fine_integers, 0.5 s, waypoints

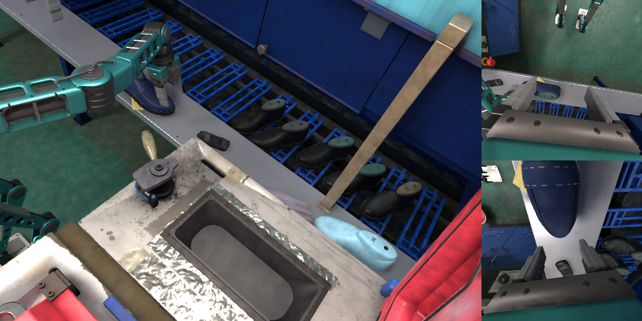R 627 -268 83, 4 -25 -97, 99 16 0, 66. L 407 -47 353, 0 0 -100, 0 100 0, 94. Camera 24 -863 860, 57 27 -78, 61 -77 18
62738,-26848,8340,19060,22294,-2446,6594,40709,-4719,35276,4,31398,-34,9400

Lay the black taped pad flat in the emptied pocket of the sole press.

63454,-43564,7949,16444,23323,-2729,6595,40711,-4713,35279,3,31397,-25,9400
